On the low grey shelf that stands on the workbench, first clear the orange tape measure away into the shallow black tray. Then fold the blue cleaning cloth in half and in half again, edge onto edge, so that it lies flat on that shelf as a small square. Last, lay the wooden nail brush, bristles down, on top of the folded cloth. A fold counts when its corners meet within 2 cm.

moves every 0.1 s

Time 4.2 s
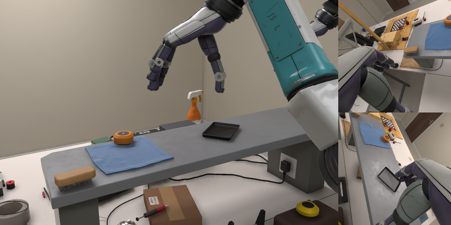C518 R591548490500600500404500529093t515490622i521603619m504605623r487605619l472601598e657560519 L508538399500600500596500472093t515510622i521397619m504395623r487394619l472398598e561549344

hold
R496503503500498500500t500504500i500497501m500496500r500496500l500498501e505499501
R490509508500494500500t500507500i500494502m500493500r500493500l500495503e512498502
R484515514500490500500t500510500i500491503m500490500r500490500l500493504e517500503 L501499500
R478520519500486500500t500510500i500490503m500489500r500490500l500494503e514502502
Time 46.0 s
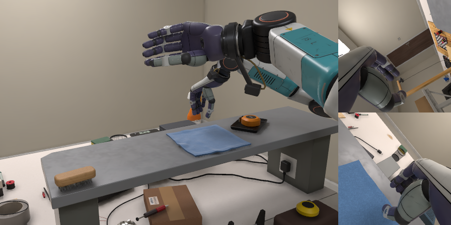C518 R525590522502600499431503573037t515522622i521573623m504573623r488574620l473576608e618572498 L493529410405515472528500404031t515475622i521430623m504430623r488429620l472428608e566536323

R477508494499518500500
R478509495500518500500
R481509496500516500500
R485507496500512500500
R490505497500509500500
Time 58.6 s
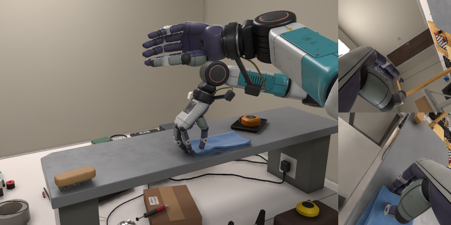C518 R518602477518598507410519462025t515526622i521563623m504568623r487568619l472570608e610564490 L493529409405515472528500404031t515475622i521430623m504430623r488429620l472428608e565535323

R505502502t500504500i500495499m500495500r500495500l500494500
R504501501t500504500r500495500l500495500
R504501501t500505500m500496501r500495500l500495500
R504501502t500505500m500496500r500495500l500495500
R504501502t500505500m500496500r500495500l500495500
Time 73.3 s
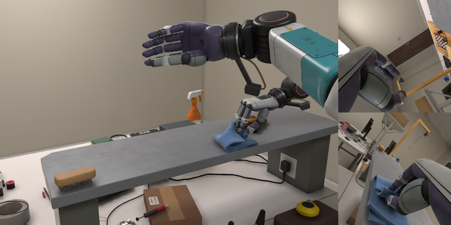C518 R556596494454588486416452474000t516541622i521560622m503553625r487552620l472553607e678568520 L493529410405515472528500404031t515475622i521430623m504430623r488429620l472428608e566536323

R502500501500495500500i500497499r500499500
R503501502500493500500
R503501502500491500500
R503500502500492500500
R502499501500493500500
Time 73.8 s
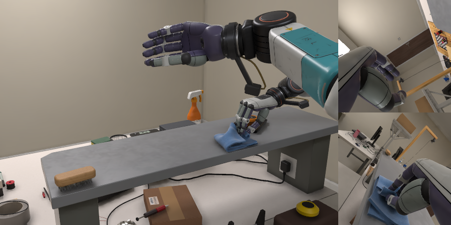C518 R557597495456588480420452464000t516542622i521560622m503553625r487551620l472553607e677570520 L493529410405515472528500404031t515475622i521430623m504430623r488429620l472428608e566536323

R502500500
hold
hold
hold
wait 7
R501499501501499498500
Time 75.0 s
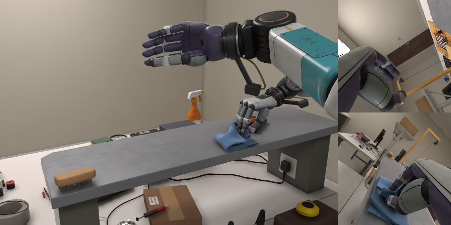C518 R558597495457588479421452461000t516542622i521560622m503553625r487551620l472553607e677570520 L493529410405515472528500404031t515475622i521430623m504430623r488429620l472428608e566536323

R502499501502499496500t500509496i499499500m501495497r500503500l500502500
R503499501502500495500t499498499i499503501m501505499r500509500l500505501
R503499501502500495500t499488500i500507501m501513499r500512500l500514501
R503499501503500495500t499485500i500507500r500514500l500514501
R503499501503500495500t499486501m500511499l500511500
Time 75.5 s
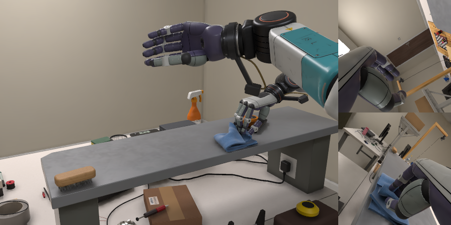C518 R559597496465592482418461458017t515533622i521566623m504563624r487563620l472565608e675569520 L493529410405515472528500404031t515475622i521430623m504430623r488429620l472428608e566536323

R503499501502500495500t500494500i500502500m500505499r500506499l500507500
R503499502502500495500
R503499502503500496500
R503499502503500496500
R506499502502500496500
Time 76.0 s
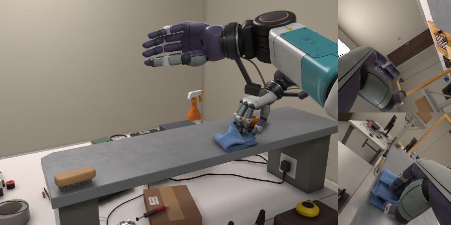C518 R561597497474596487415470457026t515527622i521568623m504568623r487569619l472572608e673569520 L493529410405515472528500404031t515475622i521430623m504430623r488429620l472428608e566536323

R510499505502500496500
R513500506502500496500
R513500507501500497500
R513498507501500497500
R513495506502500496500
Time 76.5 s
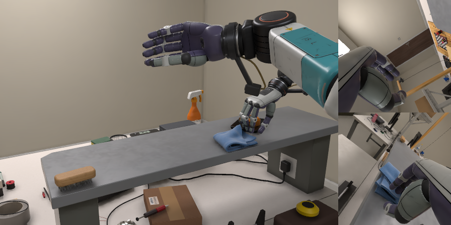C518 R567597501480597490413477456026t515527622i521568623m504568623r487569619l472572608e677566520 L493529410405515472528500404031t515475622i521430623m504430623r488429620l472428608e566536323

R513488503
R513481501
R511479499
R509481499
R505489499
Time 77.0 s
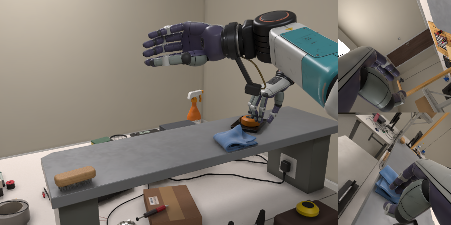C518 R574588501482598491413480456026t515527622i521568623m504568623r487569619l472572608e682562521 L493529410405515472528500404031t515475622i521430623m504430623r488429620l472428608e566536323

hold
R500499500
hold
R500500500500501500500t500499500i500501500m500502500r500501500
R500500499500504500500t500495500i500505500m500505500r500505500l501504500
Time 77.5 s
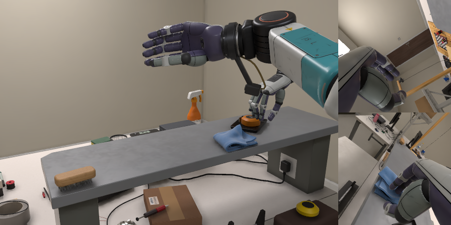C518 R574587501482598491412480456027t515527622i521568623m504569623r487569619l472572608e682562521 L493529410405515472528500404031t515475622i521430623m504430623r488429620l472428608e566536323

R499499498500507499500t500492500i500508500m500508500r500508500l501507499
R498499496500511499500
R496499495499514499500
R496499495499516499500
R496499495500518499500
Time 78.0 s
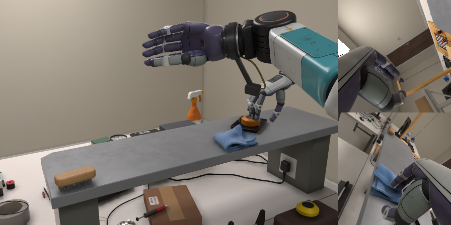C518 R572587500483598494404482477042t515519622i521576623m504576623r487577619l473579607e682561521 L493529410405515472528500404031t515475622i521430623m504430623r488429620l472428608e566536323

R496499495500518499500
R496499494499518498500e494499501
R496499494499518498500
R496499495500518499500
R496500495500518499500
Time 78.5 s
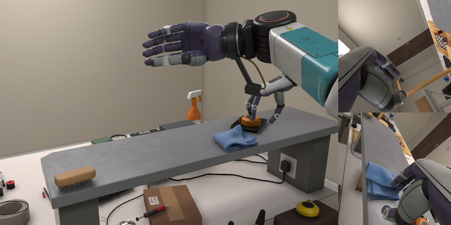C518 R570587497484599499402484511042t515519622i521576623m504576623r487577619l473579607e678562521 L493529410405515472528500404031t515475622i521430623m504430623r488429620l472428608e565536323

R496499495500517499500
R496499495499517498500
R496499495499518498500
R496499495500518499500
R496499495500518499500
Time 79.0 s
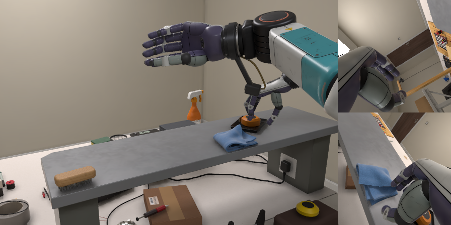C518 R568586495487599503411487543042t515519622i521576623m504576623r487577619l473579607e667565520 L493529410405515472528500404031t515475622i521430623m504430623r488429620l472428608e565536323

R496499495500518498500
R496500495500518498500
R495500495499517499500
R496501495499517499500
R497501496500518498500
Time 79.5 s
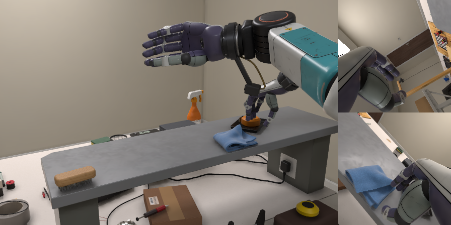C518 R566587492490599505430490571042t515519622i521576623m504576623r487577619l473579607e652568517 L493529410405515472528500404031t515475622i521430623m504430623r488429620l472428608e565536323

R496501496500518498500e473499492
R494503495500517498500e475495492
R494504495500517498500e475493491
R495505495499517499500e480489493
R495507496499515499500e483481494
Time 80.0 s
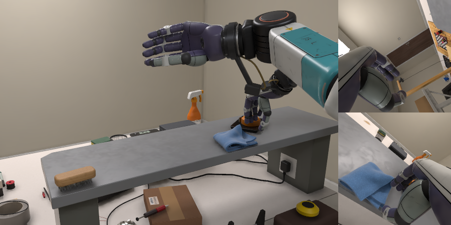C518 R563589490496600506457492590042t515519622i521576623m504576623r487577619l473579607e639566513 L493529409405515472528500404031t515475622i521430623m504430623r488429620l472428608e565536323

R497506498500512499500e490479497
R498505499500508499500e494484498
R500502499500504499500e497492499
hold
R500499500
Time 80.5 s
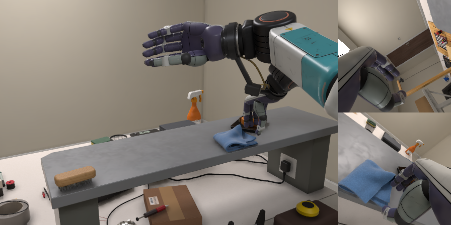C518 R562591489498600507470493595042t515519622i521576623m504576623r487577619l473579607e635559511 L493529409405515472528500404031t515475622i521430623m504430623r488429620l472428608e565536323

hold
R500501500
R501508499e503498502
R502516498e502497501
R502516499e502498501
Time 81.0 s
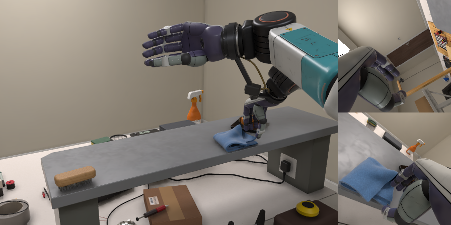C518 R562595489498600507470493595042t515519622i521576623m504576623r487577619l473579607e636558512 L493529410405515472528500404031t515475622i521430623m504430623r488429620l472428608e565536323

R501514500e502499501
R501512500e502499501
R500511500e500498500
R500507500
hold
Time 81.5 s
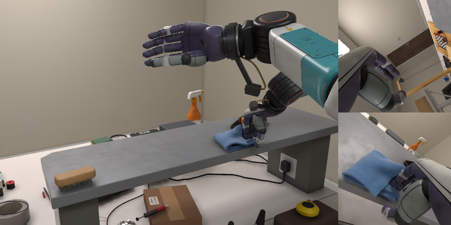C518 R562601489498600507470493595042t515519622i521576623m504576623r487577619l473579607e636558512 L493529410405515472528500404031t515475622i521430623m504430623r488429620l472428608e565536323

hold
hold
R500500502t500502500i500495499m500499500r500499500l500499500
R499500503t500505500i500491499m500495500r500496500l500495501
R499500503i500494500
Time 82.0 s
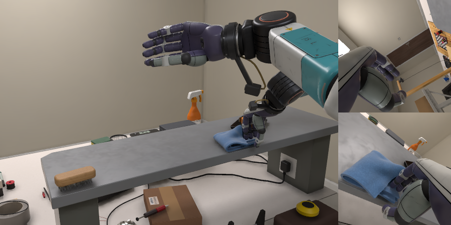C518 R562601490498600507470493595035t515522622i521571623m504573623r487575619l473576607e637558512 L493529410405515472528500404031t515475622i521430623m504430623r488429620l472428608e565536323

R500500502501500501500t500504500m500496500r500496500l500495501
R500500502502500501500t500503500i500497500m500496500r500496500l500495500
R500500502t500503500i500495500m500496500r500496500l500497500
R499500503501500500500t500503500i500495500m500496500r500496500l500497500
R499500503502500501500t500504500i500495500m500496500r500496500l500496500
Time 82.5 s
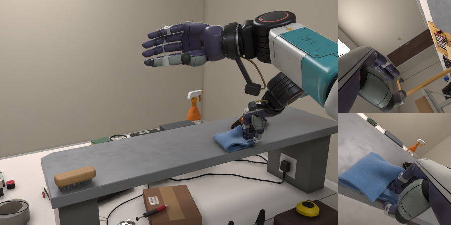C518 R561601492497599510470490595024t515526622i521564623m504567622r487568619l473570608e637558512 L493529410405515472528500404031t515475622i521430623m504430623r488429620l472428608e565536323

R500500502503500501500i500494499m500496500r500496500l500495500
R500500502503500501500t500504500i500495499m500496500r500496500
R500500502503500501500t500504500m500496500r500496500l500495500
R500500502504500501500t500504500m500496500r500496500l500495500
R500500501505500502500t499504500m500496500r500496500l500495500
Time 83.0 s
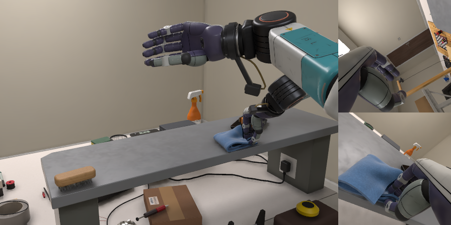C518 R561601493495599516470483594013t516532622i521559622m504561622r487562619l473562608e636558512 L493529410405515472528500404031t515475622i521430623m504430623r488429620l472428608e565536323

R500500501505500502500t499504500m500496500r500496500l500494500
R500500500503500501500t500505500m500496500r500496500l500494499
Rt500505500i500503501m500496500r500496500l500494499
Rt500506500i500505501m500495500r500496500
R500499500t500506500m500495500r500496500l500499500
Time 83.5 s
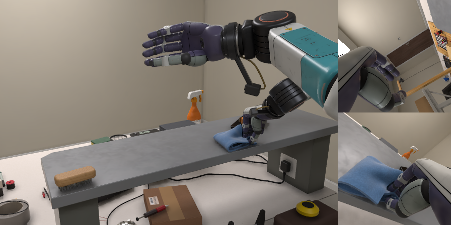C518 R561601493494598520470479593008t515536623i521562623m504556623r487556619l472554607e636558512 L493529410405515472528500404031t515475622i521430623m504430623r488429620l472428608e565536323

R501495502t500507499m500494499r500496500
R502490503t500508499m500493499r500496500l500499500
R503488503t500508499m500493499r500496500l500496499
R501489503t500506499r500496500 L500499500
R500493503t501509496i500496499m501495497r500499500l501500500 L499500501
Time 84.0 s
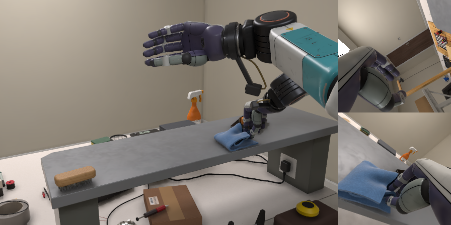C518 R561597495493598520470479593005t515539624i521564623m503554625r487550619l472551606e637557512 L493529409405515472528500404031t515475622i521430623m504430623r488429620l472428608e566536322

R500497501t501514494i500493498m501493496l500501500
Rt502517493i500491498m501492496
hold
Ri500494499 L501500499
R502499500
